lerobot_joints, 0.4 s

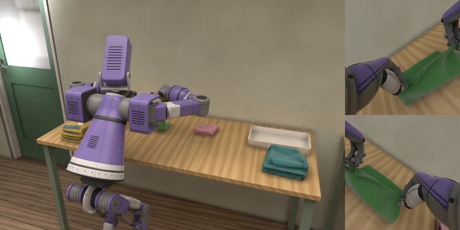R joints 116 45 -85 117 60 -74 69, 520 -81 104, -10 10 -99, 99 14 -8, 0, tips 14 38 125, 20 53 126, 3 50 127, -12 47 122. L joints 117 50 -88 119 59 -72 71, 515 111 98, -9 -10 -99, -99 9 9, 1, tips 16 -42 122, 22 -58 125, 4 -59 125, -13 -54 122. Torso joints 352. Base. Camera -1121 -820 879, 85 35 -39, 38 -93 -1
{"right_j1.pos": 116.0, "right_j2.pos": 45.1, "right_j3.pos": -85.0, "right_j4.pos": 117.0, "right_j5.pos": 59.6, "right_j6.pos": -74.0, "right_j7.pos": 69.3, "right_grip.pos": 0, "right_thumb_x.pos": 13.5, "right_thumb_y.pos": 37.9, "right_thumb_z.pos": 125.2, "right_index_x.pos": 19.9, "right_index_y.pos": 52.7, "right_index_z.pos": 126.3, "right_middle_x.pos": 2.7, "right_middle_y.pos": 49.5, "right_middle_z.pos": 126.8, "right_ring_x.pos": -12.5, "right_ring_y.pos": 46.7, "right_ring_z.pos": 121.8, "left_j1.pos": 117.2, "left_j2.pos": 50.1, "left_j3.pos": -87.5, "left_j4.pos": 119.3, "left_j5.pos": 59.4, "left_j6.pos": -72.4, "left_j7.pos": 70.8, "left_grip.pos": 2, "left_thumb_x.pos": 16.4, "left_thumb_y.pos": -42.0, "left_thumb_z.pos": 122.4, "left_index_x.pos": 21.7, "left_index_y.pos": -58.3, "left_index_z.pos": 124.9, "left_middle_x.pos": 4.3, "left_middle_y.pos": -58.6, "left_middle_z.pos": 124.9, "left_ring_x.pos": -12.6, "left_ring_y.pos": -54.1, "left_ring_z.pos": 121.6, "t1.pos": 351.6, "forward.pos": 0.0, "left.pos": 0.0, "turn_left.pos": 0.0}

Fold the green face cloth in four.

{"right_j1.pos": 116.1, "right_j2.pos": 38.2, "right_j3.pos": -84.9, "right_j4.pos": 102.1, "right_j5.pos": 66.7, "right_j6.pos": -74.8, "right_j7.pos": 60.6, "right_grip.pos": 0, "right_thumb_x.pos": 17.3, "right_thumb_y.pos": 62.2, "right_thumb_z.pos": 115.5, "right_index_x.pos": 19.7, "right_index_y.pos": 37.9, "right_index_z.pos": 120.4, "right_middle_x.pos": 4.5, "right_middle_y.pos": 40.5, "right_middle_z.pos": 122.2, "right_ring_x.pos": -12.5, "right_ring_y.pos": 46.6, "right_ring_z.pos": 121.8, "left_j1.pos": 117.1, "left_j2.pos": 45.2, "left_j3.pos": -87.3, "left_j4.pos": 107.2, "left_j5.pos": 66.7, "left_j6.pos": -72.9, "left_j7.pos": 62.6, "left_grip.pos": 0, "left_thumb_x.pos": 17.2, "left_thumb_y.pos": -55.1, "left_thumb_z.pos": 117.1, "left_index_x.pos": 20.2, "left_index_y.pos": -48.6, "left_index_z.pos": 121.0, "left_middle_x.pos": 3.9, "left_middle_y.pos": -54.2, "left_middle_z.pos": 122.9, "left_ring_x.pos": -12.6, "left_ring_y.pos": -53.9, "left_ring_z.pos": 121.5, "t1.pos": 351.6, "forward.pos": 0.0, "left.pos": 0.2, "turn_left.pos": 0.0}
